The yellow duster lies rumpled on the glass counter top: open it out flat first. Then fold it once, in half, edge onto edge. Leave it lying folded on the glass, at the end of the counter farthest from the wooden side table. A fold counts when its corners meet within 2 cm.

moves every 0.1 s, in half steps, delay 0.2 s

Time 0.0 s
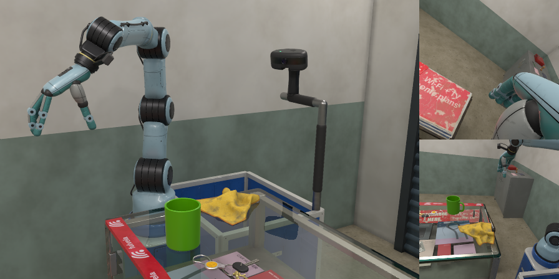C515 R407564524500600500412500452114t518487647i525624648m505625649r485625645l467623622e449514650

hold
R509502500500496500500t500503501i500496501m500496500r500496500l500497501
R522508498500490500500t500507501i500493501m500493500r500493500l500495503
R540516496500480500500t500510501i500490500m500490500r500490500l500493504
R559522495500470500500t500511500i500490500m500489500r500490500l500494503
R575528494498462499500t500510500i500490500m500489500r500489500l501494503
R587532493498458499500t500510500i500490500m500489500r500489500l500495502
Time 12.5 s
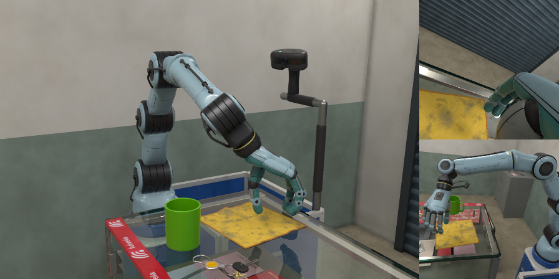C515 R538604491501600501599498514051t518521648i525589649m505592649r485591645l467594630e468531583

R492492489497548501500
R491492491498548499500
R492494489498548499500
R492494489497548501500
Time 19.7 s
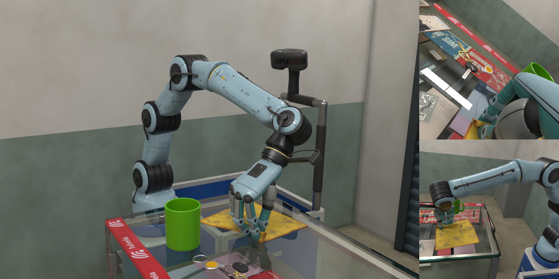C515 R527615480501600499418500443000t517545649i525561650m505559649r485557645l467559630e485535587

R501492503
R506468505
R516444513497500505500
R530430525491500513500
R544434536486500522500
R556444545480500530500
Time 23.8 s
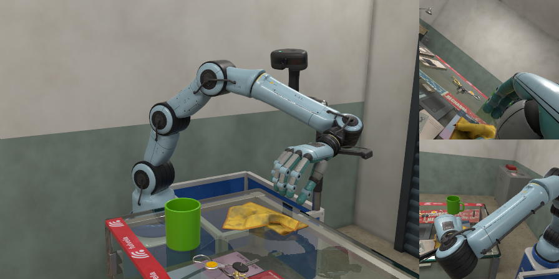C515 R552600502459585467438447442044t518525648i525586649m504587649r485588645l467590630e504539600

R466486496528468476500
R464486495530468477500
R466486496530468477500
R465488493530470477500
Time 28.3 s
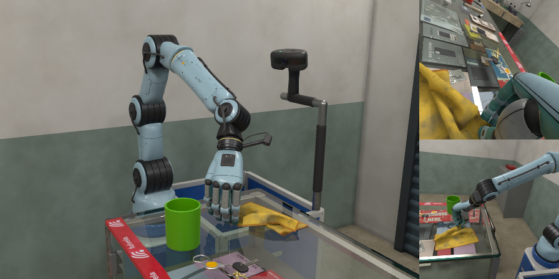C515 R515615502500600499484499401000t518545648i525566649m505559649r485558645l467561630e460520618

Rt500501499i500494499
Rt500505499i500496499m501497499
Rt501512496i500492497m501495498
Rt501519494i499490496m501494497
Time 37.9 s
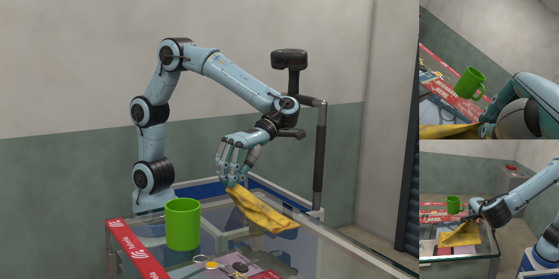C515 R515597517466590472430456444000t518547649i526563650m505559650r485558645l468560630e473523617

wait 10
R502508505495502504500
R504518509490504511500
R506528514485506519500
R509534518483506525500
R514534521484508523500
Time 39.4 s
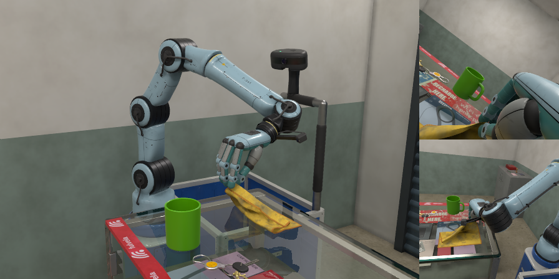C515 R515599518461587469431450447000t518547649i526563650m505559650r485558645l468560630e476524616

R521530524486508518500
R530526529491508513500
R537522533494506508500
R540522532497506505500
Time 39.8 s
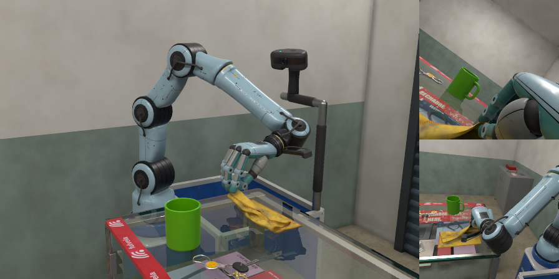C515 R517604521451579464435439454000t518547649i526563650m505559650r485558645l468560630e482527614

R538526531498506504500
R532532525
R526532520499504502500
R514524512
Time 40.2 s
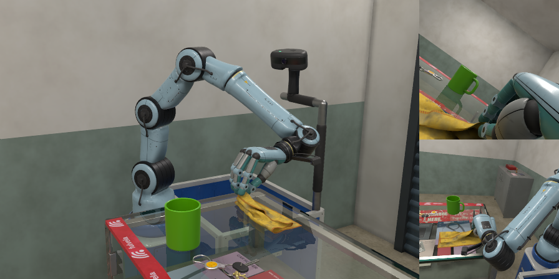C515 R524608527447577464436436458000t518547649i526563650m505559650r485558645l468560630e490531612

hold
hold
hold
hold
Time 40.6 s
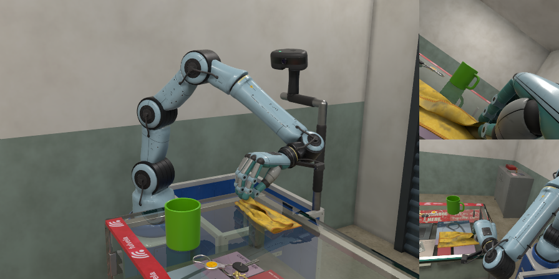C515 R526611529446576465436435459000t518547649i526563650m505559650r485558645l468560630e493532611

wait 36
R519490507503500495500
R536482514505500491500
R551478520507500490500
R552482520508502488500
R552492520508504488500
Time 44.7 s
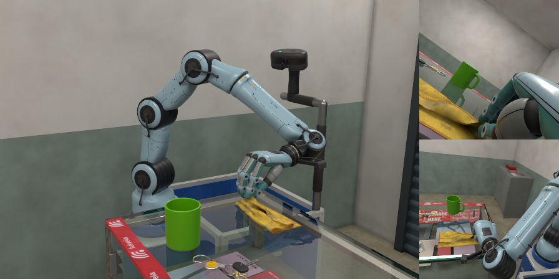C515 R529610530448578466434438458000t518547649i526563650m505559650r485558645l468560630e494532612

R552502518506504489500
R550510517505504491500
R546512515505504491500
R531508509
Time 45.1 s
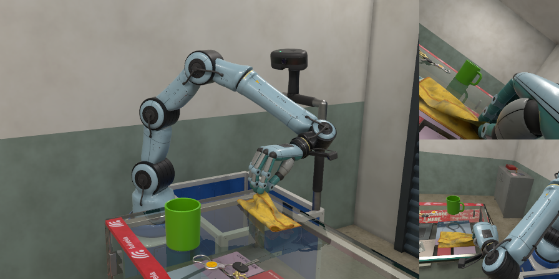C515 R538609534452583470429444457000t518547649i526563650m505559650r485558645l468560630e498533612

hold
hold
R502500501
hold
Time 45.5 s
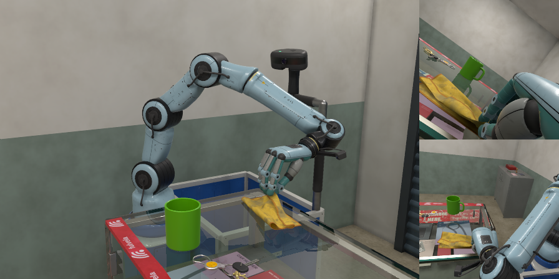C515 R543610535455585472427447457000t518547649i526563650m505559650r485558645l468560630e500535612

hold
R485490499498500504500
R468482497496498507500
R455476495495498509500
R451480495494498511500
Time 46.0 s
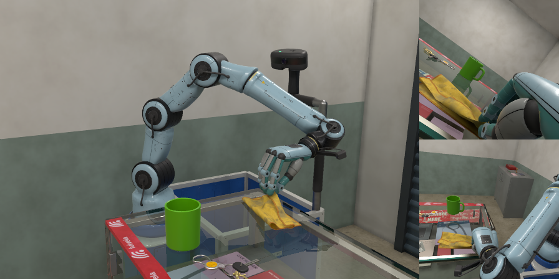C515 R542610535454584472428446457000t518547649i526563650m505559650r485558645l468560630e500534612

R449496494494498511500
R449510494492498512500
R454524494493500510500
R463530494494500511500
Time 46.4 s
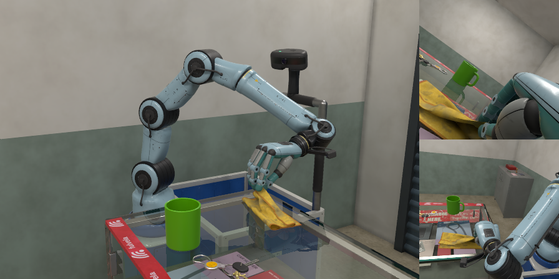C515 R533607534449580468432440458000t518547649i526563650m505559650r485558645l468560630e494532613

R475522496496500507500
R488514498
hold
hold
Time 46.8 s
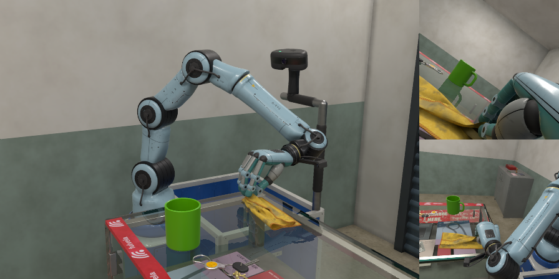C515 R528611533446577466435436460000t518547649i526563650m505559650r485558645l468560630e494532613

hold
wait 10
R483490489
R466482478
R451478468500498500500
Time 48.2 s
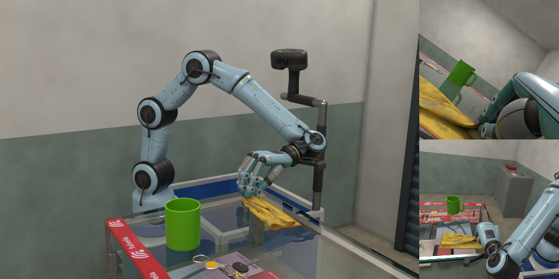C515 R528611533445577466435436460000t518547649i526563650m505559650r485558645l468560630e493532613

R446480465500496500500
R444484464500494500500
R445494463500494500500
R447502463500492500500
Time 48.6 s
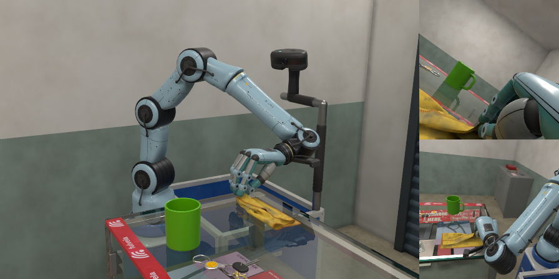C515 R520608528446577465435436459000t518547649i526563650m505559650r485558645l468560630e487530613

R449510464498492499500
R452510466497492501500
R458512472499492502500
R472508481
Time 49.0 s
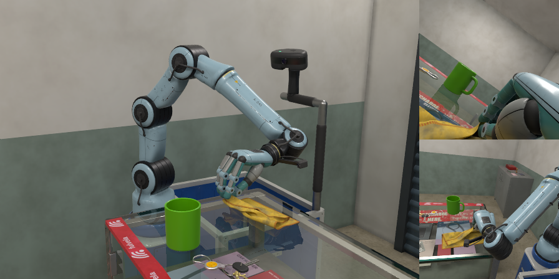C515 R511609521448577463437436456000t518547649i526563650m505559650r485558645l468560630e481528613

hold
hold
hold
hold
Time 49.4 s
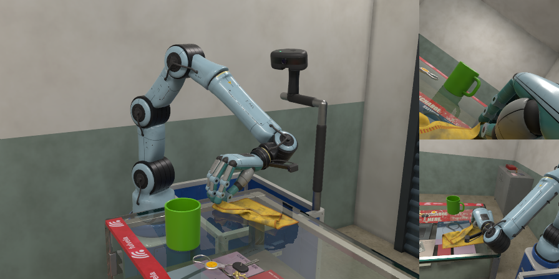C515 R507610518448576462439436454000t518547649i526563650m505559650r485558645l468560630e479528613

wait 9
R498494508500492500500
R495486518500482500500
R492478529498472499500
R492474537498466499500
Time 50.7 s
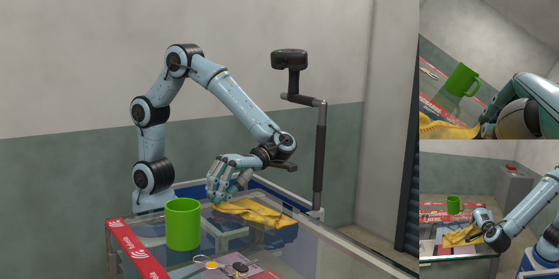C515 R506610518449576460440435453000t518547649i526563650m505559650r485558645l468560630e479528613

R500476538497472501500
R513480536496484503500
R530488534495498506500
R542496531494510508500
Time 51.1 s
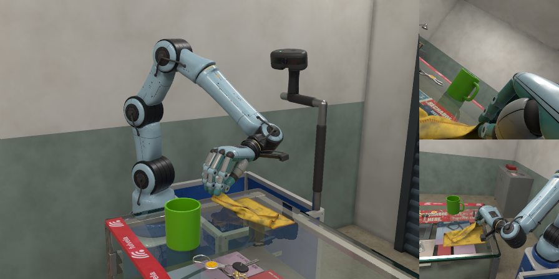C515 R506605525456575451449434444000t518547649i526563650m505559650r485558645l468560630e468523624

R550504526494516508500
R550512521495520504500
R549520519499520502500
R545526514502520496500
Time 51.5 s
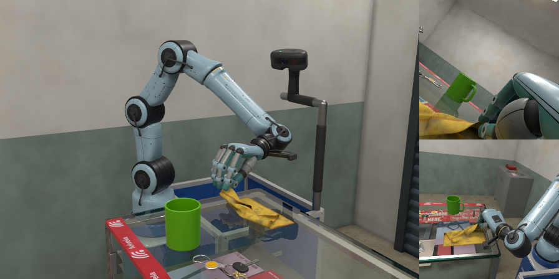C515 R514605529450572451448430450000t518547649i526563650m505559650r485558645l468560630e476526621

R544530511505518496500
R538528509505516496500
R526520507504510497500
hold
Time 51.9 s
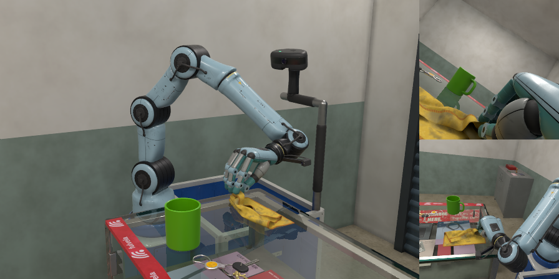C515 R521610532447573458442432455000t518547649i526563650m505559650r485558645l468560630e486530616

hold
hold
R500500500
hold
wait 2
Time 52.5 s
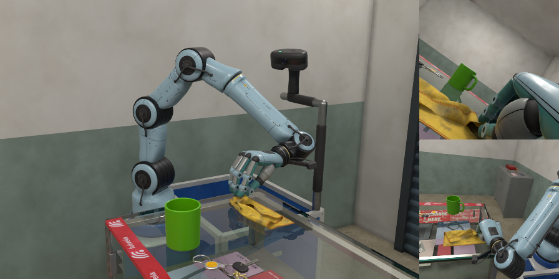C515 R522611532446574460441433456000t518547649i526563650m505559650r485558645l468560630e488531616

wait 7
Rt501518494i499490496m500495497
Rt501509496i499496497m500501498r500505500l499505500
Rt500497499i499505499m500510500r500511500l499508500
Rt500491500i499512501m500513500l499514500
Rt500489501i500509500m500512500r500509499l500511500
Rm500506499r500507500
Rt500498500i500500499
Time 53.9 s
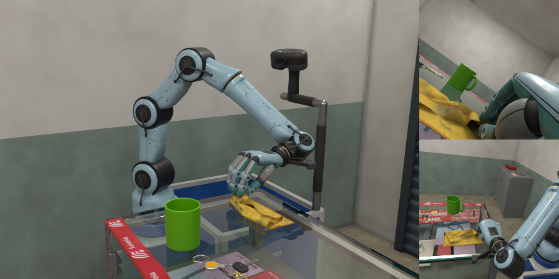C515 R522611532446574460441433456005t518545647i525568650m505567650r485567645l467568630e488531616

hold
R504498505
R519496515
R533490524
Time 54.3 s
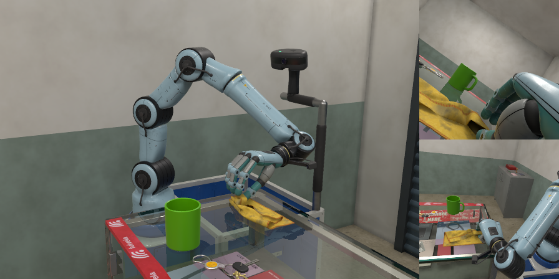C515 R522611532446574460441433456017t518538648i525573649m505573649r485573645l467575630e488531616

R541480530
R542468528501500498500t500497500i500502500m500502501r500503500l500503500
R544452520505498496500t500494500i500506500m500506501r500506500l500507500
R544446507510496489500t500491500i500509500m500509500r500509500l500510500
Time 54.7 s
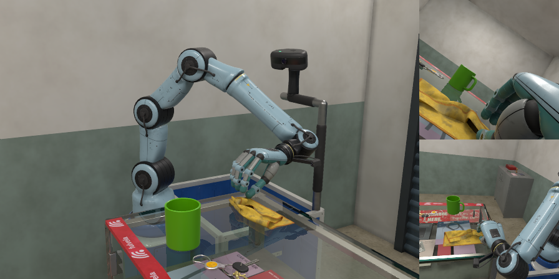C515 R528609536446574459441433456017t518539648i525573649m505573649r485574645l467575630e490531617

R542454488519494481500t500489500i500511500m500511500r500510500l500511500
R541468474525490473500t500491500i500509500m500509500r500509500l500509500
R539480464528488467500t500494500
R538484461531488466500
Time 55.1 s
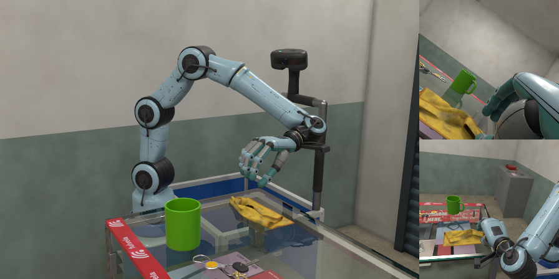C515 R535601537453580464437440450038t518528648i525584649m505584649r485584645l467587630e489528618

R539486459532488465500
R538488457530486464500
R538488457530486464500
R537488458529486466500
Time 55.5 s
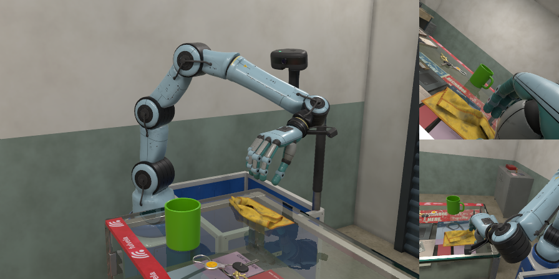C515 R543600531471593477432463437046t518524648i525587649m505588649r485588645l467590630e485526616

R536490460528488467500
R532492465524490472500
R524494472518492478500
R517494480513494484500
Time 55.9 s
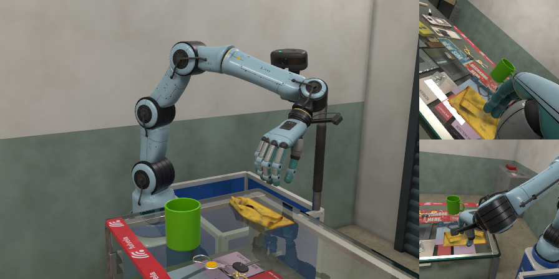C515 R550598525491599493432489428046t518524648i525587649m505588649r485588645l467590630e483525613

hold
hold
hold
hold
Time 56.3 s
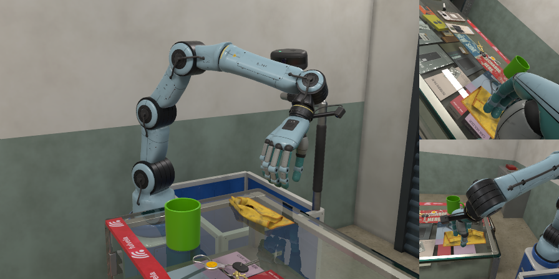C515 R553597522500600500434499425046t518524648i525587649m505588649r485588645l467590630e483525611

R496502500498492499500t500498500i500502500m500501500r500501500l500502500
R492504498497484501500t500497500i500503500m500503500r500503500l501503500
R484504496497474501500
R482506495497466501500
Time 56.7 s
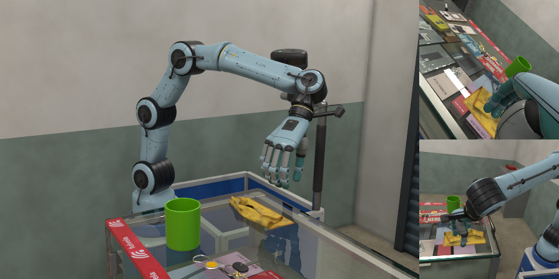C515 R552598521500600499437500423048t518523648i525589649m505589649r485589645l467592630e482525612

R479506493497458501500
R476506494497454501500
R474506493496454500500
R474506493496454500500
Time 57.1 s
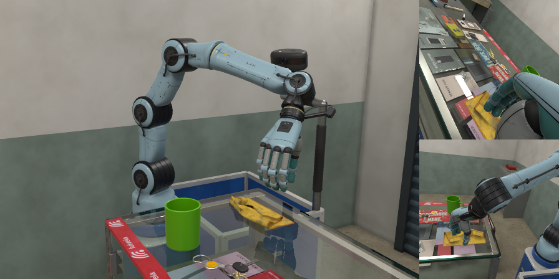C515 R549599520500600498455498411051t518521648i525590649m505590649r485591645l468593630e475523616

R476506494496454500500
R475506492496454500500
R475506492496454500500
R475508492496454500500
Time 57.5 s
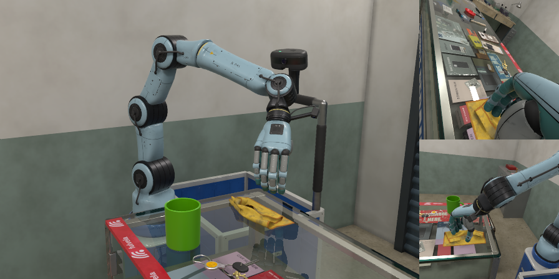C515 R546600519500600496478496403051t518521648i525590649m505591649r485591645l468593630e468521620

R476508494496454500500
R476508494496454500500
R479510493497454501500
R480514494498456499500
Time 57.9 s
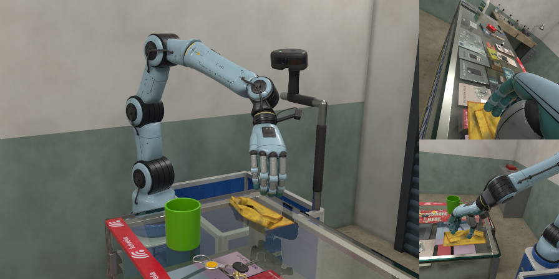C515 R541601518501600494509494401051t518521648i525590649m505591649r485591645l468593630e459519625

R482530495498466499500
R485544494496476498500
R489554494498488499500
R494552499
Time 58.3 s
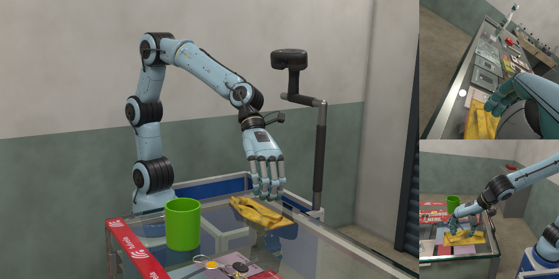C515 R539605517502600493529493404051t518521648i525590649m505591649r485591645l468593630e456519627

R498542499
R499534502
R500522500
hold
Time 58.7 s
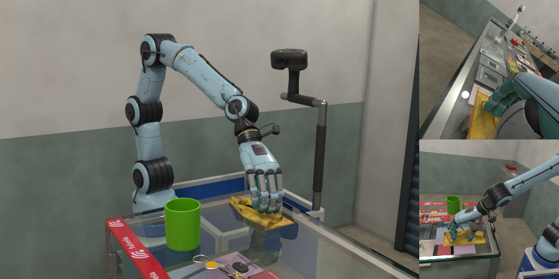C515 R538613516502600493532493406051t518521648i525590649m505591649r485591645l468593630e457520626

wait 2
R499504497t500499500i500501500m500501500r500501500l500501500
R500504496t500495500i500505500m500504500r500504500l500505500
R501504494t501490500i500508500m500508500r500508500l500507500
R502504492t500486500i500510500m500510500r500510500l500510500
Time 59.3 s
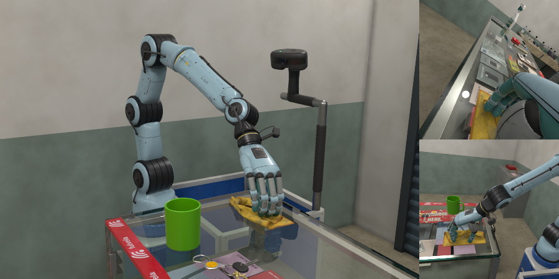C515 R538614516502600493532493406052t518521648i525590649m505591649r485591645l468593630e457520625

R502504492502500501500t501482500i500511500m500511500r500511500
R502504492t501483499i500508500m500508500r500508500l500505499
R503504495t501487499l500504499
R503504495
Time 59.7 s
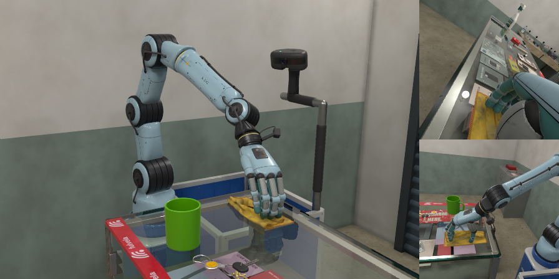C515 R538614515502600494532493405080t518506648i525603650m505603650r485604645l467605630e458520624

R504502493t500499500m500500499l500502500
R502502492t500510501i500498500m500498499r500496500l500497501
R502502492t500519502i500495500m500496500r500495500l500494501
R502502492t500522501i500492500m500496500l500496500
